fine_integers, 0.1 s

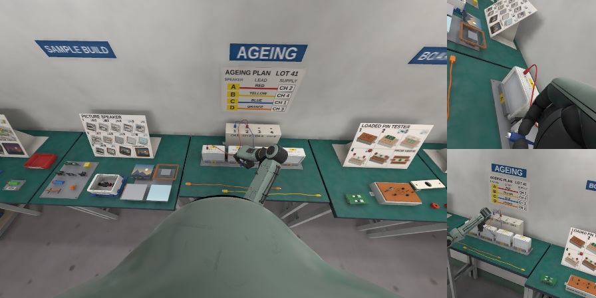R 524 -113 934, 7 5 -100, 65 75 8, 0, tips 23 41 128, 24 67 131, 8 54 76, -14 52 68. Base. Camera 103 -2 1676, 58 -1 -82, -2 -100 0
52449,-11336,93413,10844,28995,1073,45,2294,4116,12847,2450,6720,13103,845,5421,7634,-1355,5166,6791,0,0,0

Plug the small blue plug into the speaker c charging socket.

53832,-14755,94857,8200,27701,261,46,2377,4697,12635,2555,6115,12792,842,5422,7636,-1351,5109,6859,1,0,0
